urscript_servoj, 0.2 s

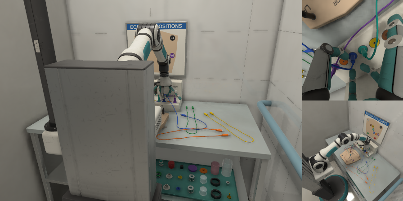R joints 1 60 62 0 58 -1, 751 -14 84, 0 0 -100, 100 0 0, 38, tips 0 -27 133, 110 -36 132, 16 22 133, -16 21 132, -111 -36 130. Torso joints 753. Base. Camera -580 -251 570, 91 23 -35, 23 -97 -3
servoj([0.0219, 1.0405, 1.0801, 0.0025, 1.0202, -0.0190])
rq_move(194)
set_thumb([0.000, -0.027, 0.133])
set_index([0.110, -0.036, 0.132])
set_middle([0.016, 0.022, 0.133])
set_ring([-0.016, 0.021, 0.132])
set_little([-0.111, -0.036, 0.130])
set_torso([0.753])
set_base([0.000, 0.000, 0.0000])

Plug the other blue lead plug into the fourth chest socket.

rq_move(190)
set_thumb([0.000, -0.028, 0.133])
set_index([0.113, -0.037, 0.129])
set_middle([0.017, 0.023, 0.133])
set_ring([-0.017, 0.022, 0.133])
set_little([-0.112, -0.036, 0.129])
set_base([0.000, 0.000, -0.0002])
